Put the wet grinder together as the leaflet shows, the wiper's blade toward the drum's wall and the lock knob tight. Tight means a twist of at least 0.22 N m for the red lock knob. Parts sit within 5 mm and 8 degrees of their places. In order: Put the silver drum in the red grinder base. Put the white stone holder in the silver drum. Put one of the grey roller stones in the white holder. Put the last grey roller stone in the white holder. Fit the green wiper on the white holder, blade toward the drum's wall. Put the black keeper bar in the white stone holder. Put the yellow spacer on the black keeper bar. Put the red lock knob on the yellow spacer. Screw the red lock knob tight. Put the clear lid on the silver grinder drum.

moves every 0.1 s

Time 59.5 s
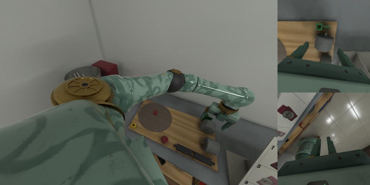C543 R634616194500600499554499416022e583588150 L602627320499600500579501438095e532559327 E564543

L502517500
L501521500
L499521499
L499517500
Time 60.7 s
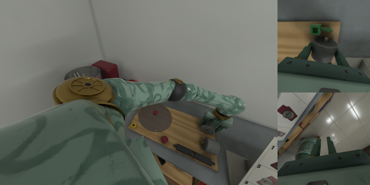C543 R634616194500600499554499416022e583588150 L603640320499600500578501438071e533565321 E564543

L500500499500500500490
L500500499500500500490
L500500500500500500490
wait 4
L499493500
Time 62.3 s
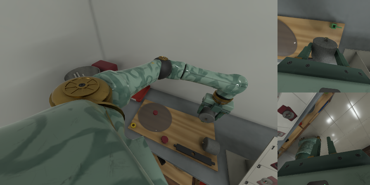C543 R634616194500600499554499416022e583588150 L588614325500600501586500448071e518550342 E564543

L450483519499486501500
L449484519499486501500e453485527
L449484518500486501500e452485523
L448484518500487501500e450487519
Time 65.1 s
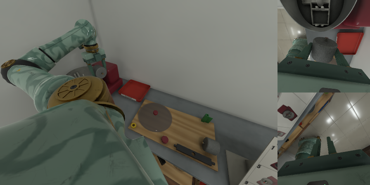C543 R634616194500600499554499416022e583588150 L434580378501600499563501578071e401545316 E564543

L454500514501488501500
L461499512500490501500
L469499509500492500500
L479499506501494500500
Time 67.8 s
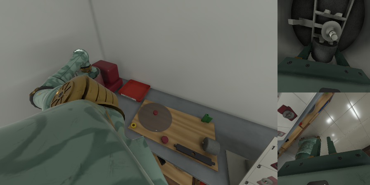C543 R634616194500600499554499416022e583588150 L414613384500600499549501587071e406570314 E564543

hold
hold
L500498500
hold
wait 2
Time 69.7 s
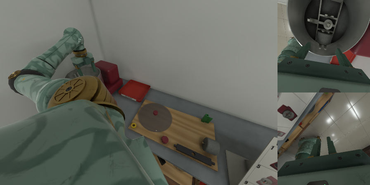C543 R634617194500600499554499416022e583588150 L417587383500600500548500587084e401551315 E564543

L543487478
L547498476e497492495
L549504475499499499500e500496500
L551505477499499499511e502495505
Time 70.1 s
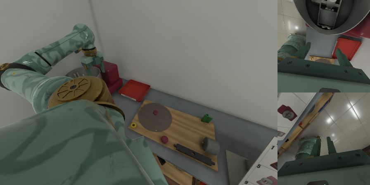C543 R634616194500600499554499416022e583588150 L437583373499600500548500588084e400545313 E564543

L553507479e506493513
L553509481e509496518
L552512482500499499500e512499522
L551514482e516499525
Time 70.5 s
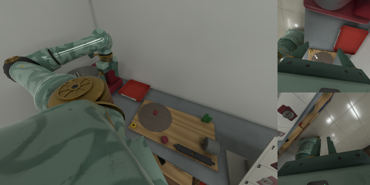C543 R634616194500600499554499416022e583588150 L459587365499600500547501588095e403543320 E564543

L551514480e518498527
L550513479e522498529
L549513479499499499500e526498531
L548514479e530499532
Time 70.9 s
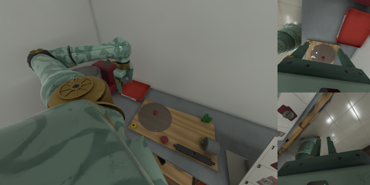C543 R634616194500600499554499416022e583588150 L481593357499600499546501589095e413541333 E564543

L548513478e534499532
L549512477
L550512476
L549512476500499499500
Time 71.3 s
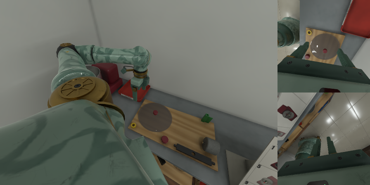C543 R634616194500600499554499416022e583588150 L502599347499600499546501589095e430540348 E564543

L548512474
L547512473
L547512473
L547512473500499499500e558503512
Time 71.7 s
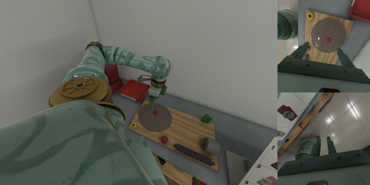C543 R634616194500600499554499416022e583588150 L522604336499600499545501589095e454542357 E564543

L547511473
L546511473
L546512471
L547512470
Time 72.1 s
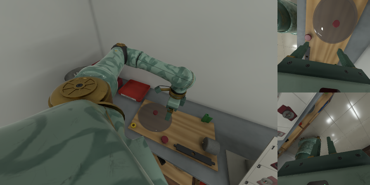C543 R634616194500600499554499416022e583588150 L542610324499600499544501590095e480544358 E564543

L547511470
L547511471500499499500
L548512471
L547512472
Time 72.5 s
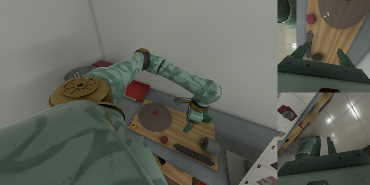C543 R634616194500600499554499416022e583588150 L562615311499600499543502590095e504548351 E564543

L547511472501500498500
L545511473
L543511474
L538511477500499499500
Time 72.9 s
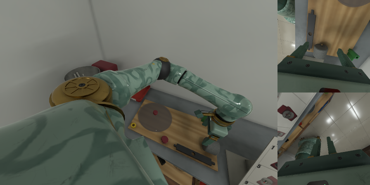C543 R634616194500600499554499416022e583588150 L582620300499600499543501590095e522552339 E564543

L531513482
L522513488
L512510494
L505507498
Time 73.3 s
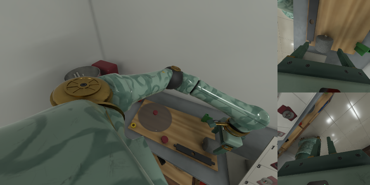C543 R634616194500600499554499416022e583588150 L591626294499600499543501590095e530556329 E564543

L502504500
hold
hold
hold
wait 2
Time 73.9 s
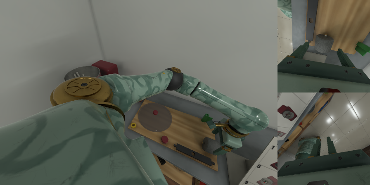C543 R634616194500600499554499416022e583588150 L592627294500600499543501590095e530557329 E564543

hold
L501504500
L502510500
L502517500
L500522500
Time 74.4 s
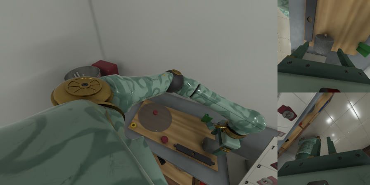C543 R634616194500600499554499416022e583588150 L593631294500600499543501590095e531560327 E564543

L500521500500501499500
L499517500
L500512500
L499508500
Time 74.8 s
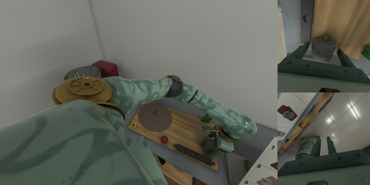C543 R634616194500600499554499416022e583588150 L593639294500600499543501590095e531564326 E564543

hold
L499501500
hold
L500500500500500500460
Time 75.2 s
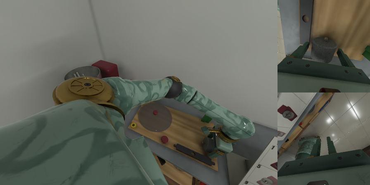C543 R634616194500600499554499416022e583588150 L593640294500600499543501590095e530565325 E564543

L500499499500500500460
L500499499500500500460
L500499500500500500460
L499499500500500500490
L499499500500500500490
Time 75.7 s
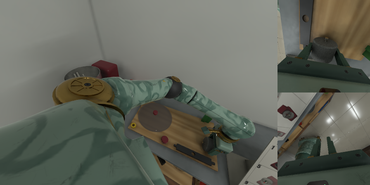C543 R634616194500600499554499416022e583588150 L593640294500600499543501590071e530565325 E564543

L499499500500500500490
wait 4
L499493500
L499484500
L500468500
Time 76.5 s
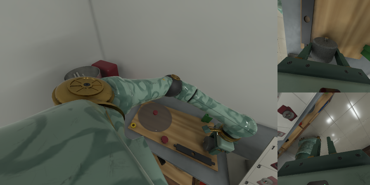C543 R634616194500600499554499416022e583588150 L592638294500600499543501590071e530563326 E564543

L497454502500499500500
L488448507500495500500
L476451514500490500500
L465463521500484500500
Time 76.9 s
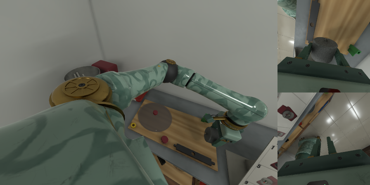C543 R634616194500600499554499416022e583588150 L585617298501600499534500594071e526552335 E564543

L458475526500480501500e466476534
L454483529500479501500e460480533
L453485530500479501500e456484530
L452485529500478501500e452486527
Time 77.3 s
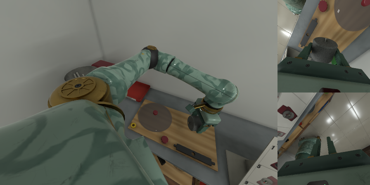C543 R634616194500600499554499416022e583588150 L566610310501600500503500600071e509544349 E564543

L452485528499478501500e450487523
L453484529500479500500e447488520
L455484529500480500500e447490515
L454484530500481501500e443492511
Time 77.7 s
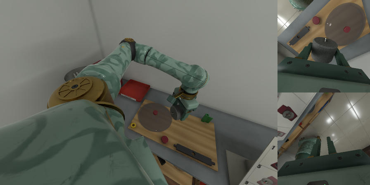C543 R634616194500600499554499416022e583588150 L546604323502600500472501596071e486539357 E564543

L452483530500482501500
L451483529500482500500
L452484529500482501500
L453484529500481501500
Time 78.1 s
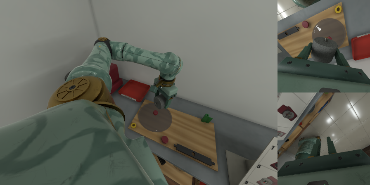C543 R634616194500600499554499416022e583588150 L525598335501600500448501585071e460538358 E564543

L452483528500480500500
L450484526500479500500
L449486525500479501500
L449486524500478501500e450513472
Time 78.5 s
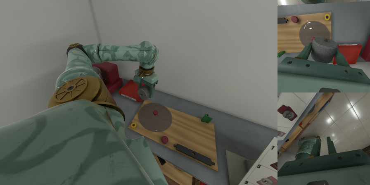C543 R634616194500600499554499416022e583588150 L504592346501600500424501565071e434542350 E564543

L449485523500476501500e454515471
L449485522501475501500
L450485522501474501500
L449485521500474501500
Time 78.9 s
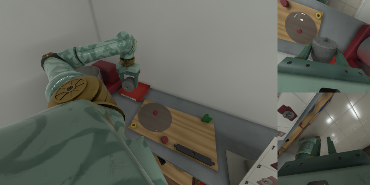C543 R634616194500600499554499416022e583588150 L482586356501600500406501533071e416546336 E564543

L449485518500475500500e470500467
L448485518500477500500e474498468
L446485519500478501500e479495471
L447488520500478501500e483496475
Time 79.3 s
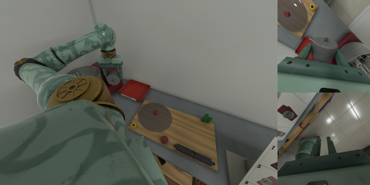C543 R634616194500600499554499416022e583588150 L460581363501600500400501499071e405545323 E564543

L448491522501478501500e487498479
L448494524501478501500e491498484
L448497525500478500500e494499488
L447498526500478500500e496500492
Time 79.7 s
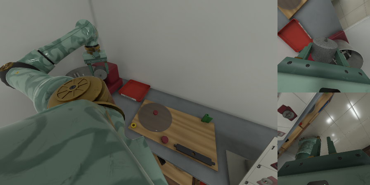C543 R634616194500600499554499416022e583588150 L437579374501600500406501467071e401545315 E564543

L446500525501479501500e498501496
L447500525501479501500e501501502
L448500526501478501500e504503507
L449500527501478501500e507502513
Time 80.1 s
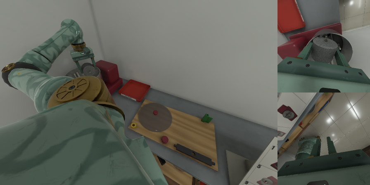C543 R634616194500600499554499416022e583588150 L415580384501600501421501439071e401546316 E564543

L449500526501478501500e509500517
L450500525501480501500e512498521
L454500523501481501500e515497523
L462500519500484501500e518496524
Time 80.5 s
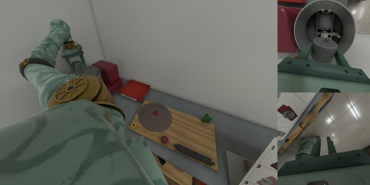C543 R634616194500600499554499416022e583588150 L395582395501600501442501419071e407546325 E564543

L470498515500487501500
L480498510501491501500
L488499506501495502500
hold
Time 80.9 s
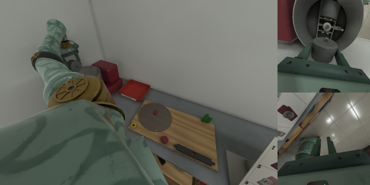C543 R634616194500600499554499416022e583588150 L387582399500600501451500413071e412543333 E564543

L498497500500499500500
hold
hold
hold
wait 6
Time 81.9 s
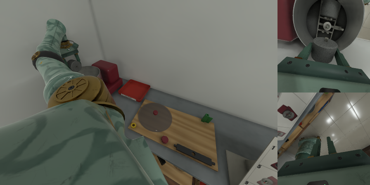C543 R634616194500600499554499416022e583588150 L387582399500600501452501412071e413543333 E564543

L500504498500499501500
L499511498500498501500
L499518499
L500524499
